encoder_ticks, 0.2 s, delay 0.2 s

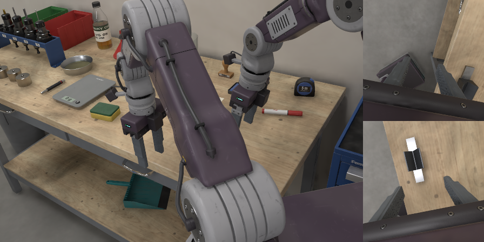R joints -24 46 83 7 40 -25, 506 35 1058, 14 14 -98, 71 -71 0, 83. L joints 12 47 87 0 46 33, 489 279 1033, 0 0 -100, 71 -71 0, 55. Torso joints 808. Camera -247 274 1642, 81 -9 -57, -17 -98 -9
1772,2577,2988,2123,2504,1758,83,2185,2584,3033,2049,2575,2420,55,808

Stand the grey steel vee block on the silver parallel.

done
